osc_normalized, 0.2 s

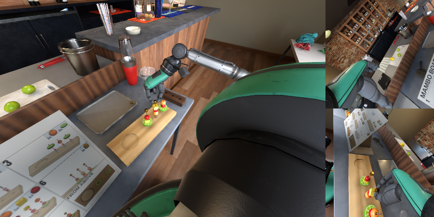R 376 -296 143, -7 2 -100, 51 86 -2, 3, tips 15 33 125, 16 58 126, 7 45 63, -10 43 56, -22 41 51. L 320 422 454, 35 10 -93, -91 28 -31, 96, tips 15 12 123, 21 -106 124, 4 -106 125, -13 -107 122, -28 -104 102. Base. Head -43 46. Camera 79 -55 508, 48 -47 -74, -68 -73 3

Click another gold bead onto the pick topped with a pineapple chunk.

[0.000, 0.000, -0.008, 0.000, 0.000, 0.000, 1.00, 0.000, 0.000, 0.000, 0.000, 0.000, 0.000, 0.000, 0.000, 0.000, 0.000, 0.000, 0.000, 0.000, 0.000, 0.000, 0.000, 0.000, 0.000, 0.000, 0.000, 0.000, -1.00, 0.000, 0.000, 0.000, 0.000, 0.000, 0.000, 0.000, 0.000, 0.000, 0.000, 0.000, 0.000, 0.000, 0.000, 0.000, 0.000, 0.000, 0.000, 0.000, 0.000]
